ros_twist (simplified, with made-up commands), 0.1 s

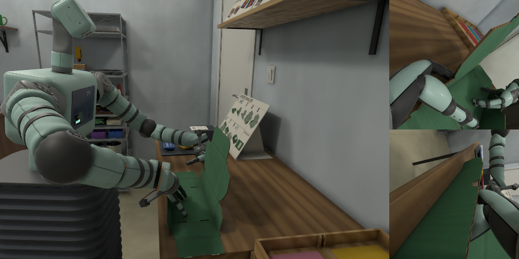R 458 -135 814, 51 9 -86, -14 99 3, 81, tips 13 -11 103, 18 86 105, 3 90 105. L 507 21 864, -52 -84 -14, -82 45 35, 81, tips 13 10 103, 17 -80 106, 3 -90 105. Camera 490 -896 1276, 0 96 -27, 100 1 2

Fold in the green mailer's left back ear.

right_twist: {linear: {x: 0.000, y: 0.000, z: 0.000}, angular: {x: 0.00, y: 0.00, z: 0.00}}
right_gripper: {position: 0.072}
right_thumb: {thumb_x: 0.000, thumb_y: 0.000, thumb_z: 0.000}
right_index: {index_x: 0.000, index_y: 0.000, index_z: 0.000}
right_middle: {middle_x: 0.000, middle_y: 0.000, middle_z: 0.000}
left_twist: {linear: {x: 0.022, y: 0.035, z: -0.030}, angular: {x: 0.09, y: 0.26, z: 0.22}}
left_gripper: {position: 0.081}
left_thumb: {thumb_x: 0.000, thumb_y: 0.000, thumb_z: 0.000}
left_index: {index_x: 0.004, index_y: -0.027, index_z: -0.006}
left_middle: {middle_x: 0.000, middle_y: 0.000, middle_z: 0.000}
